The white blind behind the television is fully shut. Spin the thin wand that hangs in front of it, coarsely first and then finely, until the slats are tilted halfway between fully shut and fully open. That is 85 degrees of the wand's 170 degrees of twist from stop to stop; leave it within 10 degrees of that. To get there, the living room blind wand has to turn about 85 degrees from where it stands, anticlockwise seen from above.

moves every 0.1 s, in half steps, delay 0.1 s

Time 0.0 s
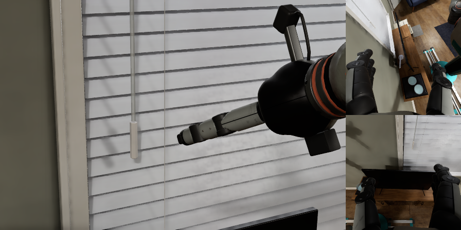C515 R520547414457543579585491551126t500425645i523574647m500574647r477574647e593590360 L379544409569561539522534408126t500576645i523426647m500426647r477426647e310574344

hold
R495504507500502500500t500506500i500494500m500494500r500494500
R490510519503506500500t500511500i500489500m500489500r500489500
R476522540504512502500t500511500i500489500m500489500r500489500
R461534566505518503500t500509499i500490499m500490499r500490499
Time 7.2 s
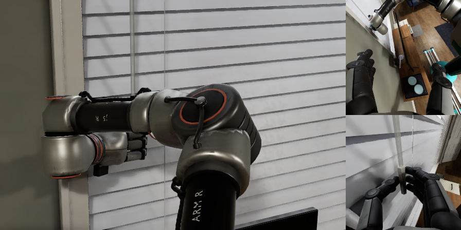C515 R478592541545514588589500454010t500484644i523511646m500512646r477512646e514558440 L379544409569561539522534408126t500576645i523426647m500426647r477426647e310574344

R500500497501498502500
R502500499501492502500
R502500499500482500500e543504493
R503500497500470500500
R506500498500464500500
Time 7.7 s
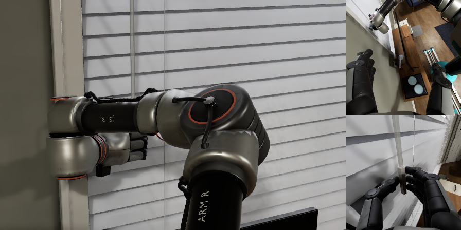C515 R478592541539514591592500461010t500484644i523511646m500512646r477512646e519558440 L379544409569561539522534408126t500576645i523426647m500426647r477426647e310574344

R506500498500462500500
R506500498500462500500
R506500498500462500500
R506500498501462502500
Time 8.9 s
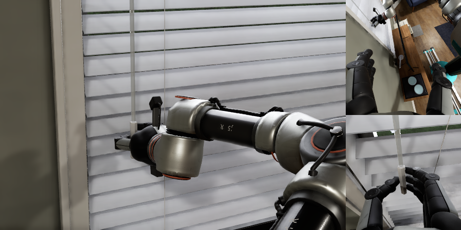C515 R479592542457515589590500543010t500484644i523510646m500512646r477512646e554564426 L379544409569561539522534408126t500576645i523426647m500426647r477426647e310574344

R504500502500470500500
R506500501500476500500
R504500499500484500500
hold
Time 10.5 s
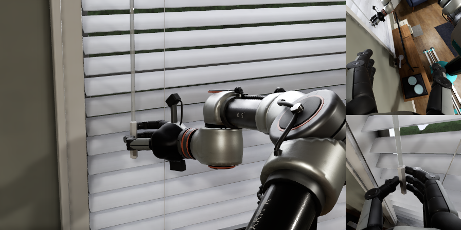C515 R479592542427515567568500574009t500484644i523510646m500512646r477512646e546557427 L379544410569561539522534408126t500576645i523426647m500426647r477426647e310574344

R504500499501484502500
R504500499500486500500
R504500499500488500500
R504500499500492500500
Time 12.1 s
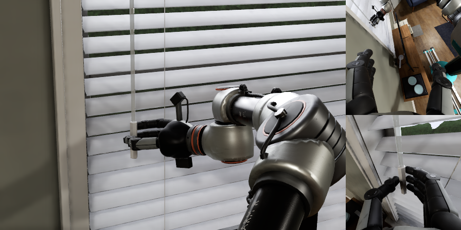C515 R480592542418515556556500583013t500482645i523512647m500514647r477514647e542559431 L379544409569561539522534408126t500576645i523426647m500426647r477426647e310574344

Rt500496500i500505500m500505500r500505500
Rt500494500i500507500m500506500r500506500
Rt500496500
Rt500499500
R500498500r500501500
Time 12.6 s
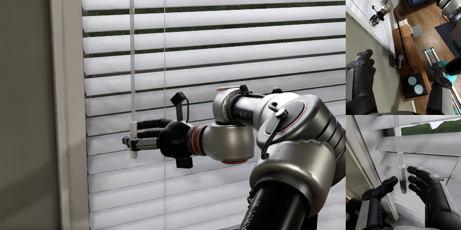C515 R480592542418515556557500582024t500478645i523518647m500519647r477520647e543559431 L379544409569561539522534408126t500576645i523426647m500426647r477426647e310574344

R509498495
R520500486
R538498471500500503500e526488475
R555496457
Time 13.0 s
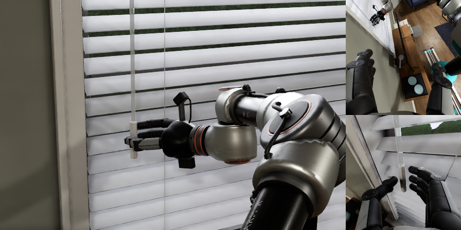C515 R482592541419515556557500582024t500478645i523520647m500520647r477521647e545559429 L379544409569561539522534408126t500576645i523426647m500426647r477426647e310574344

R561492449
R559492446
R551492449e533478455
R544492456
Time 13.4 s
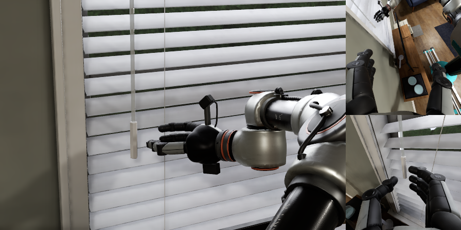C515 R494590530419514556557501582024t500478645i523520647m500520647r477521647e555556419 L379544409569561539522534408126t500576645i523426647m500426647r477426647e310574344

R530492467
R519496479
R509498490
hold
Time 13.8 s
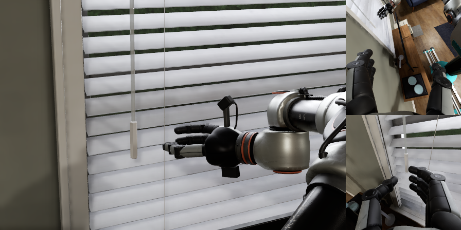C515 R502589522418514556557501582024t500478645i523520647m500520647r477521647e560553412 L379544409569561539522534408126t500576645i523426647m500426647r477426647e310574344

hold
hold
hold
hold
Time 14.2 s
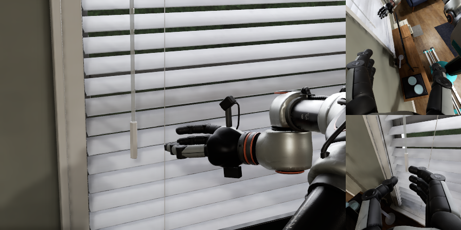C515 R502589522418514556557501582024t500478645i523520647m500520647r477521647e560552411 L379544409569561539522534408126t500576645i523426647m500426647r477426647e310574344

hold
hold
hold
hold
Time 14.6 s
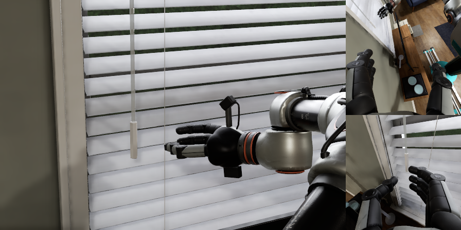C515 R502589522418514556557501582024t500478645i523520647m500520647r477521647e560552412 L379544409569561539522534408126t500576645i523426647m500426647r477426647e310574344

hold
hold
hold
hold
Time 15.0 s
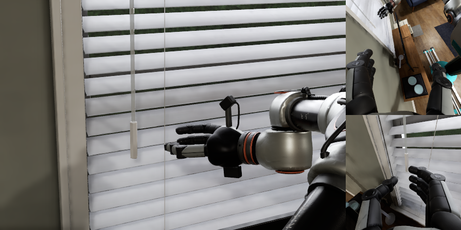C515 R502589522418514556557501582024t500478645i523520647m500520647r477521647e560552412 L379544409569561539522534408126t500576645i523426647m500426647r477426647e310574344

done
